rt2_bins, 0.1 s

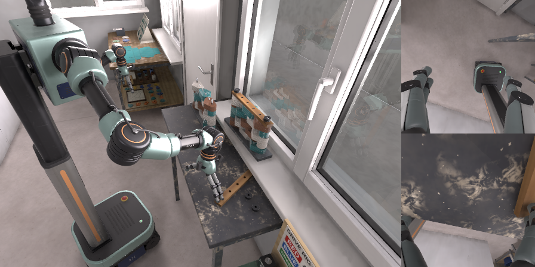R 298 -559 8, -21 -1 -98, 0 -100 2, 126, tips 0 -102 126, 12 102 129, -12 101 129. L 424 326 69, 0 0 -100, 0 -100 0, 126, tips 0 75 145, 12 -74 147, -12 -74 147. Base. Camera -112 -1030 782, 51 59 -62, 76 -65 0

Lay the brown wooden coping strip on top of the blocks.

0 128 128 128 128 128 128 0 128 128 128 128 128 128 128 128 128 128 128 128 128 128 128 0 128 128 128 128 128 128 128 128 128 128 128 128
